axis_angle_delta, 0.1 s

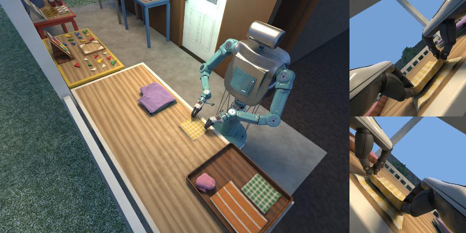R 544 -74 836, 59 16 -79, 77 21 61, 0, tips 14 38 125, 19 51 126, 4 48 126. L 539 62 838, 59 -16 -79, -76 21 -61, 0, tips 15 -36 125, 20 -48 125, 4 -46 125. Base. Camera 1270 560 1970, -41 -49 -77, -80 60 4

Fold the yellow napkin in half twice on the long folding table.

right position: -0.1 0.0 -0.1; rotation: 0.01 -1.00 0.00 0.5; thumb: 0.3 1.9 -0.7; index: 0.1 -1.4 -0.6; middle: 0.1 -0.7 -0.4
left position: -0.2 -0.1 -0.1; thumb: 0.2 -1.8 -0.6; index: 0.0 1.1 -0.5; middle: 0.1 0.5 -0.3
